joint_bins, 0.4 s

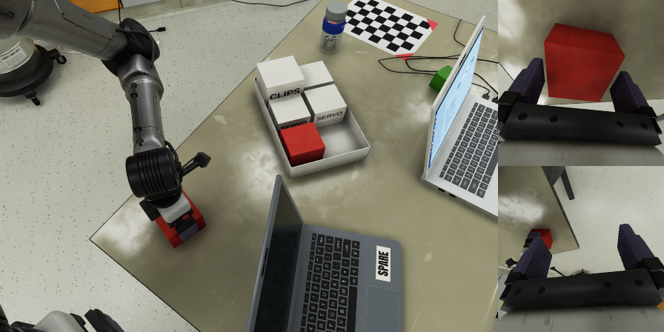R joints 62 3 -64 99 63 -115 83, 444 66 312, 0 0 -100, 0 -100 0, 94. L joints -17 38 -15 127 30 -96 113, 262 295 63, 0 0 -100, 98 -17 0, 94. Torso joints 426. Base. Camera 588 197 735, -37 37 -86, 74 67 -3

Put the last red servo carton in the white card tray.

128 128 128 128 128 128 128 255 127 127 127 125 126 131 127 183 128 128 128 128
